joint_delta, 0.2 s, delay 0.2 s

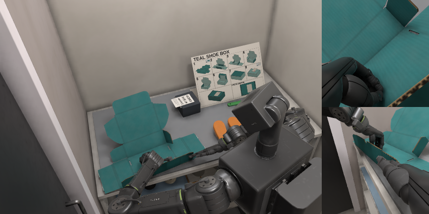R joints 35 52 -70 132 48 -38 59, 328 -1 53, -33 59 -73, 87 50 1, 26, tips 47 87 63, 23 121 81, 4 131 84, -15 122 82, -33 103 72. L joints 63 58 -86 115 32 -54 62, 513 193 26, 6 -1 -100, -98 20 -6, 0, tips 12 -37 102, 18 -46 104, 4 -47 104, -10 -48 103, -23 -50 92. Torso joints 728. Base. Camera -301 579 1203, 64 -38 -67, -57 -81 -9

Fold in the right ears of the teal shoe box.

R595483474399672523348499i500500500m499499501r500500500l500500499 L497498498495499502500500t501500500i500502500m500501500r500500500l500500500 B500500500
